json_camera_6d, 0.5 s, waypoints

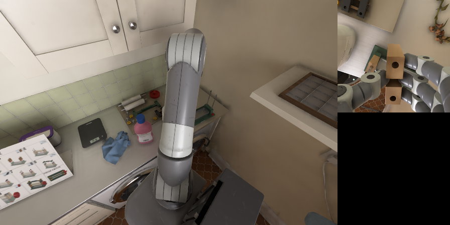R 142 -176 917, -3 60 80, 60 -63 49, 13, tips 0 -19 174, 30 20 177, 0 17 177, -30 20 177. Base. Head -49 49. Camera 861, 0 -65 -76
{"arm": {"position": [0.142, -0.176, 0.917], "rotation": [-0.799, -0.492, 0.346, 0.601, -0.628, 0.495], "gripper": 0.013, "thumb": [0.000, -0.019, 0.174], "index": [0.030, 0.020, 0.177], "middle": [0.000, 0.017, 0.177], "ring": [-0.030, 0.020, 0.177]}, "base": [0.000, 0.000, 0.000], "head": [-0.849, 0.860]}

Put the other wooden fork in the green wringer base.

{"arm": {"position": [0.323, -0.214, 0.900], "rotation": [-0.528, -0.649, 0.548, 0.849, -0.416, 0.327], "gripper": 0.000, "thumb": [0.000, 0.006, 0.162], "index": [0.030, 0.004, 0.171], "middle": [0.000, 0.005, 0.173], "ring": [-0.030, 0.003, 0.172]}, "base": [0.000, 0.000, 0.000], "head": [-0.847, 0.861]}
